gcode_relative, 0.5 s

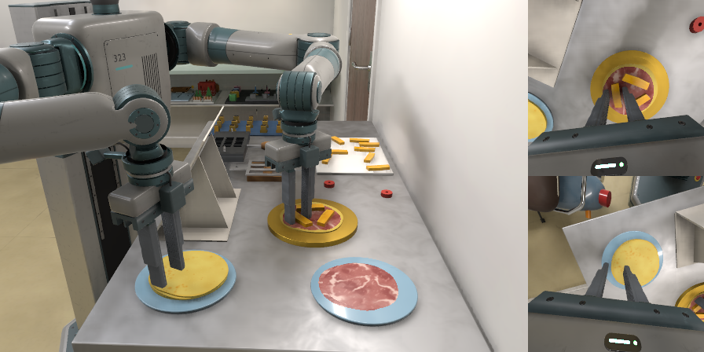R 499 -387 57, 0 5 -100, 0 100 5, 36. L 594 -85 29, 0 0 -100, 50 87 0, 31. Camera 913 -831 478, -43 81 -41, 89 46 -2

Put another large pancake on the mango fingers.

T2 G91 G1 X-1.6 Y9.9 Z42.8 A0.1 B0.1 C0.2 S31.3
